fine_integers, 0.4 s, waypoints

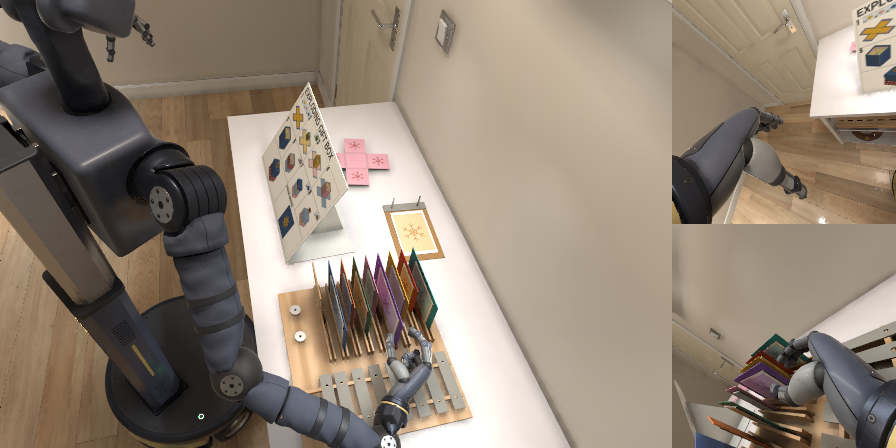R 278 -601 100, 57 82 0, 82 -57 7, 33, tips 15 22 125, 23 71 126, 6 70 125, -10 40 66, -21 39 60. L 317 374 343, 0 0 -100, -100 0 0, 96, tips 15 12 123, 21 -106 124, 4 -106 125, -13 -107 122, -28 -104 102. Base. Camera -168 -729 1002, 50 38 -78, 66 -75 6
27795,-60070,9981,-16321,-9193,-16891,3301,1502,2249,12474,2346,7057,12550,642,7042,12523,-978,4006,6579,-2132,3934,5961,31712,37390,34260,-22211,22211,5,9600,1502,1198,12309,2112,-10565,12424,399,-10619,12530,-1256,-10690,12154,-2815,-10436,10223,0,0,0

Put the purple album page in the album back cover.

29489,-57695,9939,-16318,-9183,-16889,3310,1532,2198,12500,2344,7062,12548,639,7010,12524,-981,4047,6565,-2076,3914,5919,31716,37395,34255,-22212,22212,3,9600,1502,1198,12309,2112,-10565,12424,399,-10618,12530,-1257,-10690,12154,-2815,-10436,10223,0,-2,3
